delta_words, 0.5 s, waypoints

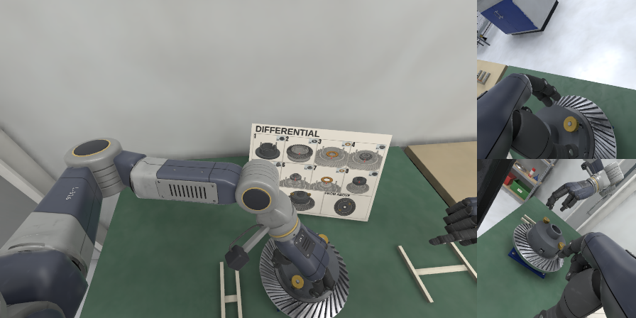R 465 478 187, -33 94 -3, -94 -33 -12, 61, tips 15 -5 124, 15 99 125, 7 44 75, -10 41 66, -21 39 60. L 116 496 127, 0 100 0, -82 0 57, 67, tips 18 -8 124, 23 -90 126, 6 -89 126, -10 -39 62, -21 -39 57. Base. Camera 704, 0 74 67, 100 0 0

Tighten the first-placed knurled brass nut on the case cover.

R left 2 up 1 tipaway 0 close 1t500500500i500499500r500500500l500500500 L left 112 up 45 away 1 ccw 22 open 22t498512501i500491500m500491500r500500504l500501502 B500500500
